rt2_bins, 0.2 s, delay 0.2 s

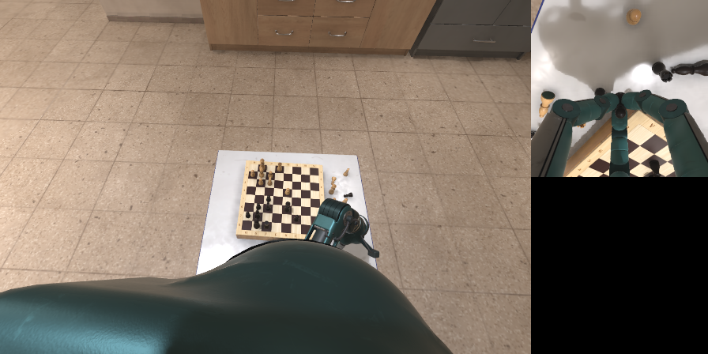R 398 -122 472, 0 0 -100, -42 91 1, 5, tips 0 -10 151, 10 6 151, -9 5 152. Camera 94 23 1264, 48 17 -86, 34 -94 0

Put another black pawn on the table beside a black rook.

0 128 128 115 128 127 125 255 128 128 128 128 128 128 128 128 128
